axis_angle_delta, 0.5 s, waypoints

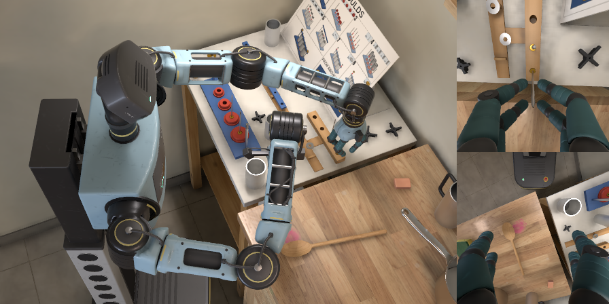R 411 -18 251, 0 0 -100, 0 100 0, 112, tips 19 -66 131, 19 66 131, -19 66 131, -19 -66 131. L 627 175 89, 0 1 -100, 92 39 1, 13, tips 18 14 131, 19 -15 132, -19 -15 131, -19 14 131. Base. Camera 271 -752 1550, 1 53 -85, 100 -1 0

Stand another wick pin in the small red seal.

right rotation: 0.43 -0.90 -0.02 0.1
left position: 0.0 0.0 -1.7; rotation: -0.17 -0.98 -0.10 0.1; gripper: 1.4
base: 0.0 0.0 0.0
